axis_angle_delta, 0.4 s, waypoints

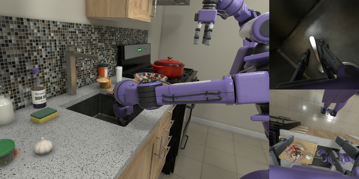R 344 -230 1274, 0 0 -100, 0 100 0, 128. L 677 -40 757, -10 -11 -99, 48 87 -14, 30. Camera 260 780 1313, 39 -86 -31, -90 -43 6

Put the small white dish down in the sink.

right position: -0.1 0.0 0.0
left position: 0.3 -0.6 15.8; rotation: -0.41 0.01 0.91 15.6
